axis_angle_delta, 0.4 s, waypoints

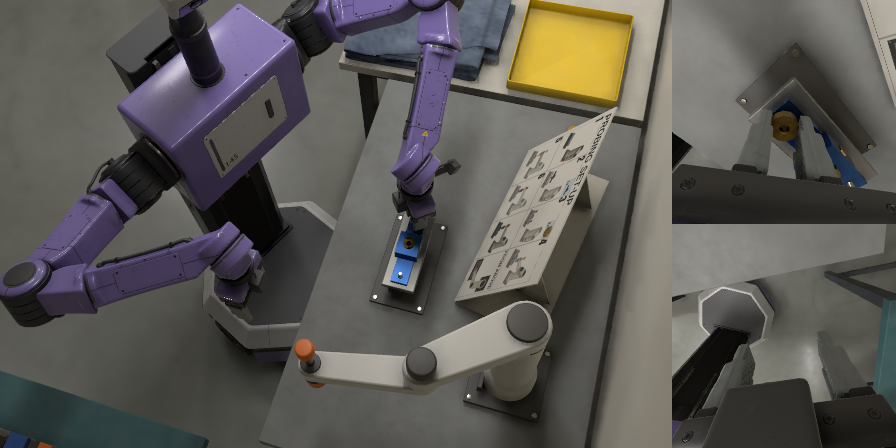R 369 -241 1050, 0 0 -100, 42 -91 0, 68. L 455 137 920, 0 0 -100, 89 -46 0, 26. Base. Camera 950 -422 2361, -38 27 -89, 73 68 -10

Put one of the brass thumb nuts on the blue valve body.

right position: 0.0 0.1 0.0; rotation: -0.96 -0.27 -0.01 0.1
left position: 0.0 0.3 0.0; rotation: 0.00 0.00 -1.00 63.8; gripper: 0.0
base: 0.0 0.0 0.0
